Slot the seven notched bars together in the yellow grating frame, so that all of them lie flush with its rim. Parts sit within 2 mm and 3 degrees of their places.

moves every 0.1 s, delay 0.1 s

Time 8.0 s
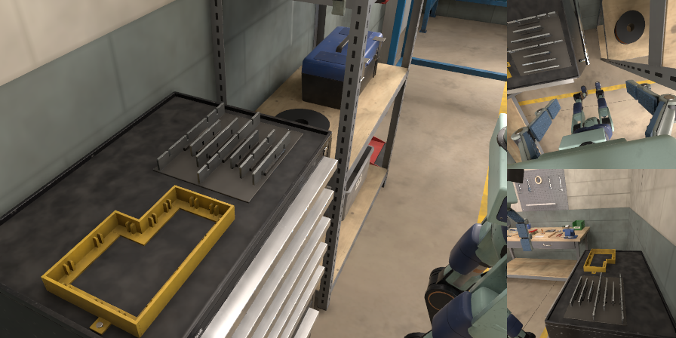C537 R549578500500600500538500592138e617499444

hold
B501501500
B502505500
B504510500
B505514500
B507519500
B509523500
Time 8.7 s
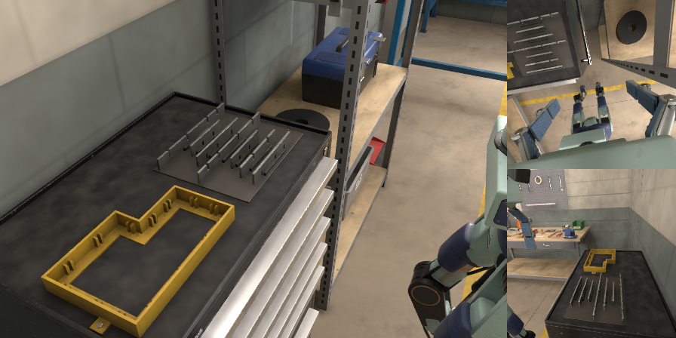C537 R546578496500600500538500592138e612499440

B511527500
B512530500
B513532500
B514534500
B515536500
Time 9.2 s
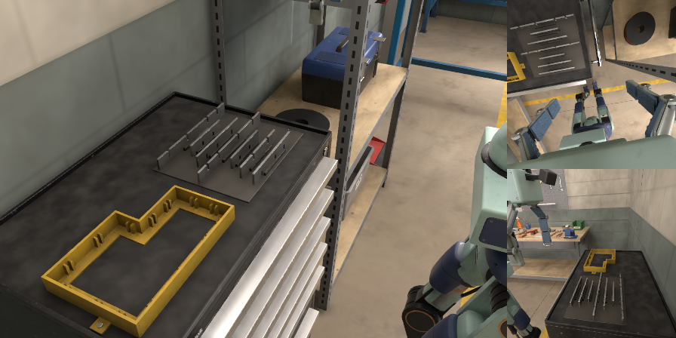C537 R534578484500600500538500592138e600499427

B515537500
B515538500
B515537500
B515537500
B514535500
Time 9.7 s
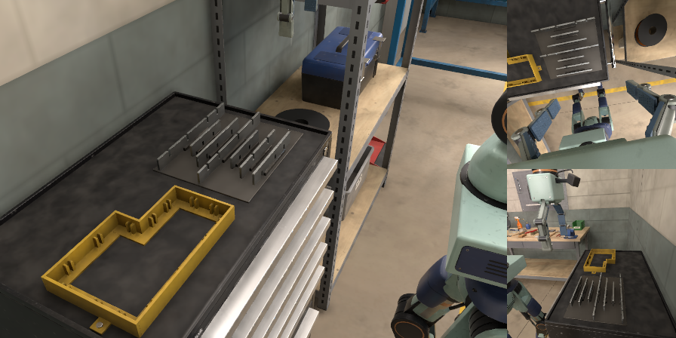C537 R520578470500600500538500592138e587499415

B513533500
B512530500
B510526500
B509522499
B507518499
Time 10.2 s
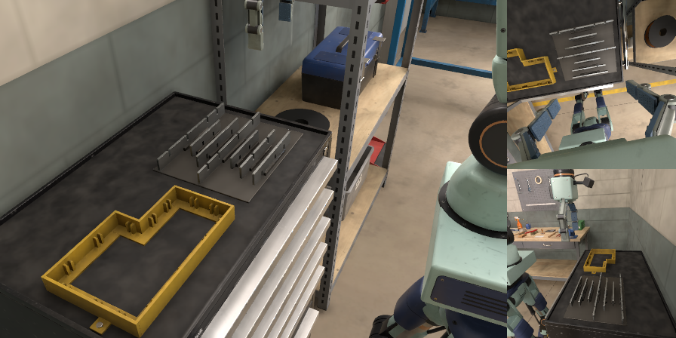C537 R506578456500600500538500592138e572499400

B506514500
B504510501
hold
hold
hold
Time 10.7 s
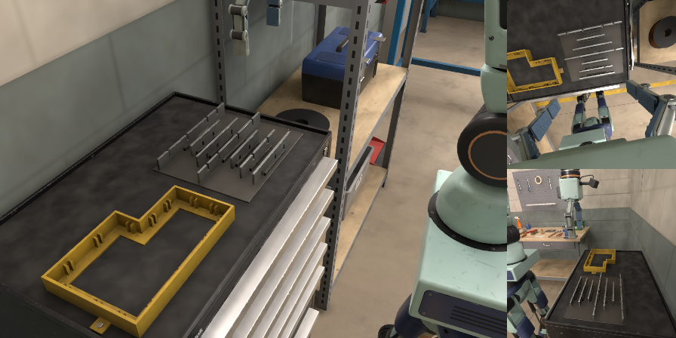C537 R501578452500600500538500592138e569499397

hold
hold
R497502502500502500490
R494504505500505500479
R489506508500509500500
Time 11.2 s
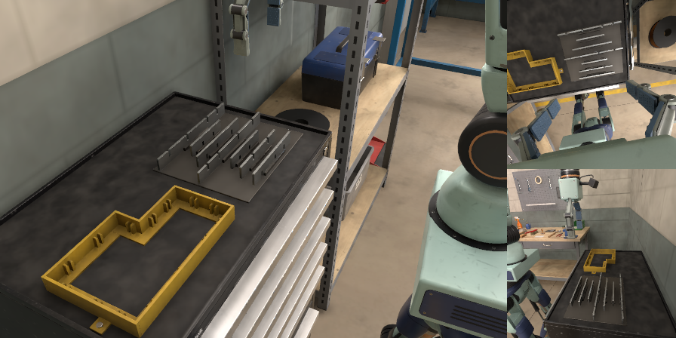C537 R501578453500600500540500591133e568499398

R485507509500512500479
R481510512500514500500
R479513514500516500485
R479515515500517500500
R481515514501518501484
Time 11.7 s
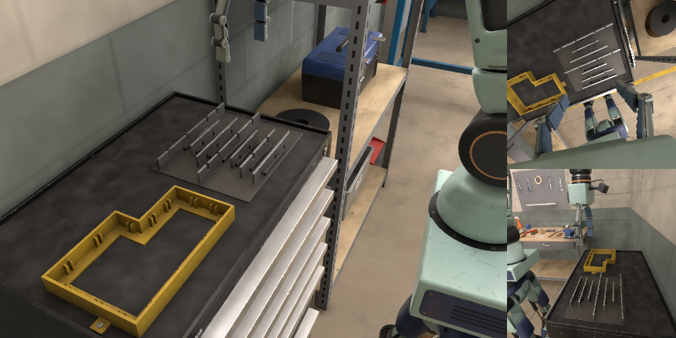C537 R493583458500600500560500580102e560502403

R482514513501518501500
R483513511500518500484
R483514511500517500500
R484515511501517501484
R485515511501518501500
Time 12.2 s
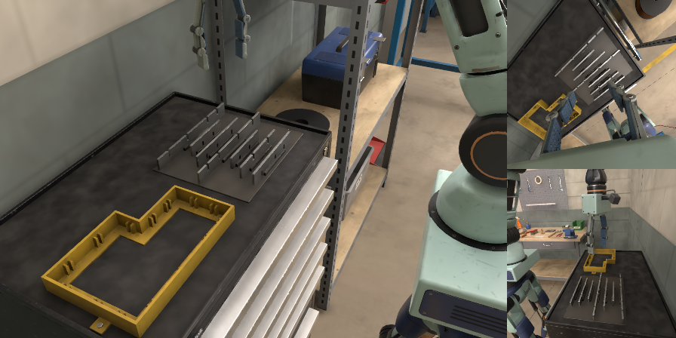C537 R483590465501600500583500556075e549508410

R486515510500517500485
R486516510500517500500
R486517509500518501485
R487516508501518501500
R488517508501518500484
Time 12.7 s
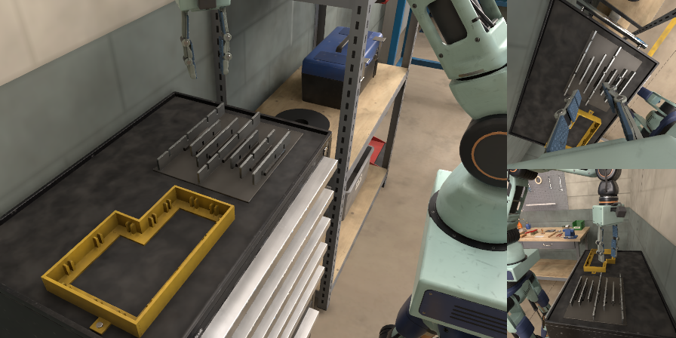C537 R475599471500600500597500525048e540515414

R489518506500517500500
R490518506500517501484
R491517506501517501500
R492518505501518500500
R493520505500518500500
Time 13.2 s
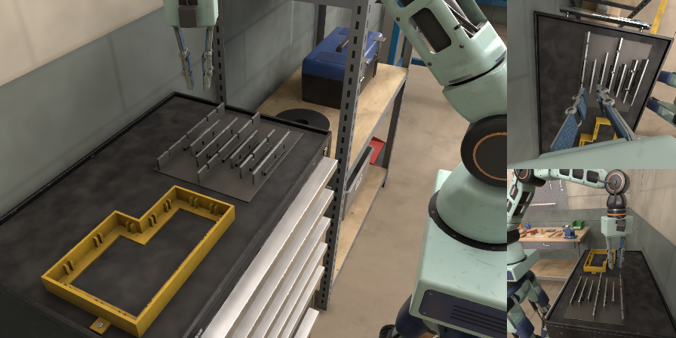C537 R469609474500600500600500492022e533521417

R493520505500518500500
R495519505500517501500
R496520503500516501500
R497521503500513500500
R497521503501507500500
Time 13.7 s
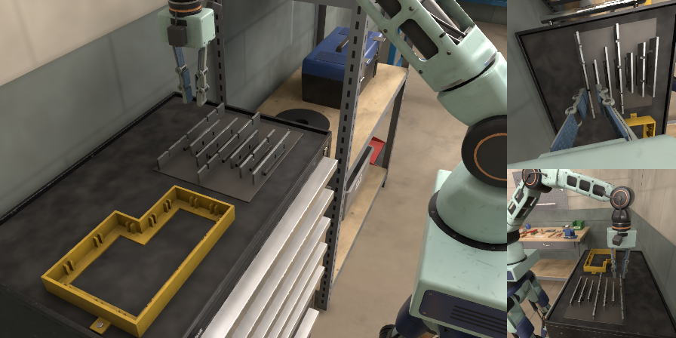C537 R466619477500600500592500460022e528527419

R498518502501503500500
R499514501
R499508500
hold
hold
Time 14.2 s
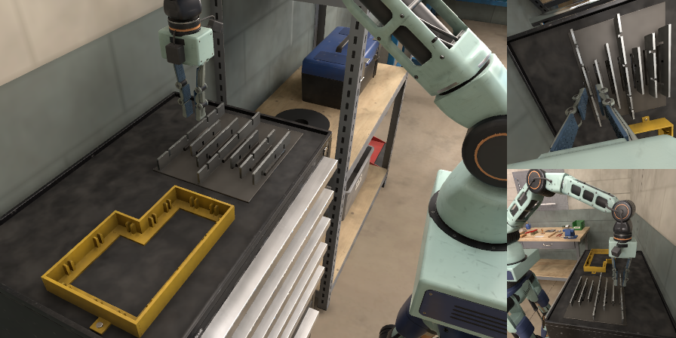C537 R465628478501600501588500453022e525531420

R500499500
hold
R499502501
R498506501
R497510501
